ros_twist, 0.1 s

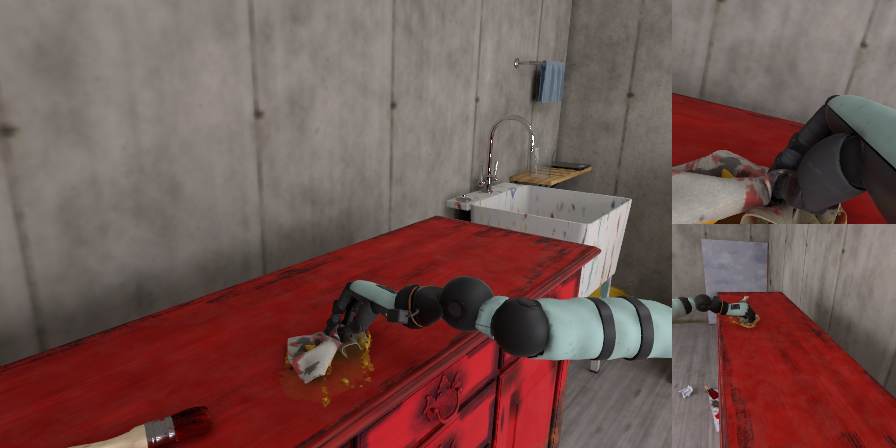R 606 370 967, 55 30 -78, 83 -25 50, 0, tips 13 39 125, 21 51 126, 5 53 126, -10 42 119, -28 48 109. Base. Camera 85 899 1360, 67 -69 -27, -72 -69 -1

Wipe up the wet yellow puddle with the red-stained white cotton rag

twist: {linear: {x: 0.023, y: -0.034, z: -0.002}, angular: {x: -0.04, y: 0.06, z: -0.06}}
gripper: {position: 0.000}
thumb: {thumb_x: 0.000, thumb_y: 0.000, thumb_z: 0.000}
index: {index_x: 0.000, index_y: 0.000, index_z: 0.000}
middle: {middle_x: 0.000, middle_y: 0.000, middle_z: 0.000}
ring: {ring_x: 0.000, ring_y: 0.000, ring_z: 0.000}
little: {little_x: 0.000, little_y: 0.000, little_z: 0.000}
cmd_vel: {linear: {x: 0.000, y: 0.000}, angular: {z: 0.00}}
